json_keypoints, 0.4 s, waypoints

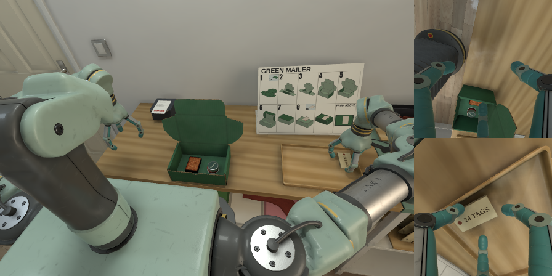R 537 -532 834, 0 0 -100, -47 88 0, 70, tips 0 -43 147, 37 21 146, -37 22 147. L 438 294 991, 0 0 -100, 70 71 0, 100, tips 0 58 147, 50 -29 146, -50 -29 146. Base. Camera -69 -185 1506, 70 21 -69, 19 -98 -11
{"right": {"points": [536.8, -531.3, 953.9, 558.0, -571.2, 834.0, 515.7, -492.2, 833.7], "thumb": [0.0, -42.8, 146.8], "index": [36.7, 21.5, 146.3], "middle": [-37.4, 21.6, 146.6]}, "left": {"points": [438.0, 293.8, 1110.6, 480.0, 336.6, 990.5, 395.6, 251.0, 990.7], "thumb": [0.0, 58.3, 146.9], "index": [50.5, -29.1, 146.5], "middle": [-49.9, -29.1, 146.2]}, "base": [0.0, 0.0, 0.000]}

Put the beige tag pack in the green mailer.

{"right": {"points": [534.3, -528.5, 939.3, 555.6, -568.6, 819.4, 513.1, -489.1, 819.2], "thumb": [0.0, -43.1, 146.8], "index": [36.4, 20.9, 146.3], "middle": [-37.7, 21.6, 146.6]}, "left": {"points": [437.6, 293.8, 1110.7, 479.7, 336.7, 990.7, 395.1, 250.8, 990.8], "thumb": [0.0, 58.5, 146.1], "index": [50.6, -29.1, 146.1], "middle": [-50.3, -29.1, 146.2]}, "base": [-0.1, 0.0, 0.000]}
